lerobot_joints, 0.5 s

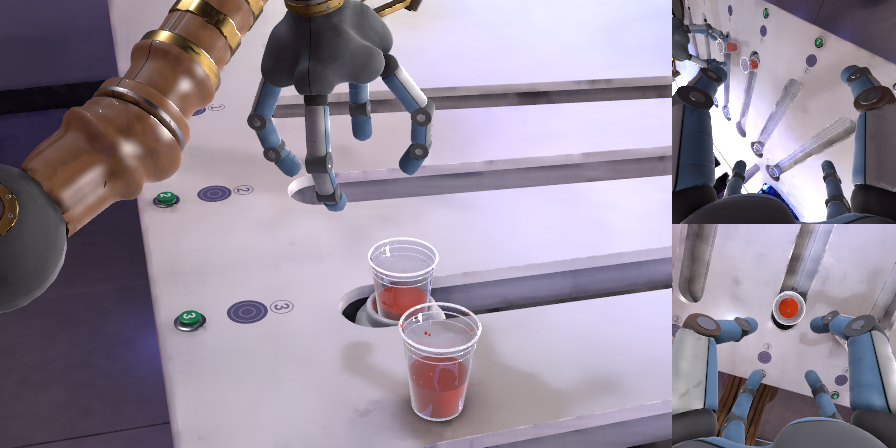R joints 25 68 -59 85 57 -106 163, 817 -111 197, 17 6 -98, -44 -89 -14, 106, tips 0 -63 179, 63 0 179, 0 63 179, -63 0 179. L joints 59 67 -48 95 92 -101 11, 725 371 345, 26 -56 -79, -88 20 -43, 195, tips 0 110 179, 110 0 179, 0 -110 179, -110 0 179. Torso joints 405. Camera 586 -1106 719, 18 84 -51, 97 -22 -2
{"right_j1.pos": 24.9, "right_j2.pos": 68.0, "right_j3.pos": -59.3, "right_j4.pos": 85.1, "right_j5.pos": 57.2, "right_j6.pos": -106.2, "right_j7.pos": 162.7, "right_grip.pos": 54, "right_thumb_x.pos": 0.0, "right_thumb_y.pos": -62.6, "right_thumb_z.pos": 179.0, "right_index_x.pos": 62.6, "right_index_y.pos": -0.3, "right_index_z.pos": 179.0, "right_middle_x.pos": 0.0, "right_middle_y.pos": 62.9, "right_middle_z.pos": 179.1, "right_ring_x.pos": -63.1, "right_ring_y.pos": 0.1, "right_ring_z.pos": 179.2, "left_j1.pos": 59.1, "left_j2.pos": 67.3, "left_j3.pos": -47.7, "left_j4.pos": 95.2, "left_j5.pos": 91.9, "left_j6.pos": -101.4, "left_j7.pos": 10.7, "left_grip.pos": 100, "left_thumb_x.pos": 0.0, "left_thumb_y.pos": 109.8, "left_thumb_z.pos": 178.8, "left_index_x.pos": 109.9, "left_index_y.pos": 0.0, "left_index_z.pos": 178.8, "left_middle_x.pos": 0.0, "left_middle_y.pos": -109.9, "left_middle_z.pos": 178.8, "left_ring_x.pos": -109.9, "left_ring_y.pos": 0.0, "left_ring_z.pos": 178.8, "t1.pos": 404.9}

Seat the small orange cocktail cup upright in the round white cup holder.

{"right_j1.pos": 24.9, "right_j2.pos": 68.2, "right_j3.pos": -59.3, "right_j4.pos": 85.1, "right_j5.pos": 57.8, "right_j6.pos": -106.6, "right_j7.pos": 162.8, "right_grip.pos": 54, "right_thumb_x.pos": 0.0, "right_thumb_y.pos": -62.8, "right_thumb_z.pos": 179.0, "right_index_x.pos": 62.5, "right_index_y.pos": 0.1, "right_index_z.pos": 179.4, "right_middle_x.pos": 0.0, "right_middle_y.pos": 63.2, "right_middle_z.pos": 179.2, "right_ring_x.pos": -63.0, "right_ring_y.pos": 0.2, "right_ring_z.pos": 179.3, "left_j1.pos": 59.1, "left_j2.pos": 67.2, "left_j3.pos": -47.7, "left_j4.pos": 95.2, "left_j5.pos": 91.9, "left_j6.pos": -101.4, "left_j7.pos": 10.7, "left_grip.pos": 100, "left_thumb_x.pos": 0.0, "left_thumb_y.pos": 109.8, "left_thumb_z.pos": 178.8, "left_index_x.pos": 109.9, "left_index_y.pos": 0.0, "left_index_z.pos": 178.8, "left_middle_x.pos": 0.0, "left_middle_y.pos": -109.9, "left_middle_z.pos": 178.8, "left_ring_x.pos": -109.9, "left_ring_y.pos": 0.0, "left_ring_z.pos": 178.8, "t1.pos": 405.0}
